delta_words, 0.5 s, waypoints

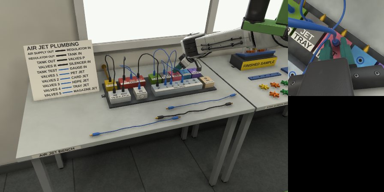R 219 687 1279, -53 79 31, 46 -4 89, 21. Base. Camera 755, 1 57 82, 100 -2 0

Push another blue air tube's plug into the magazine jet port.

R right 61 up 33 near 68 tipnear 1 ccw 1 tipright 3 B500500500
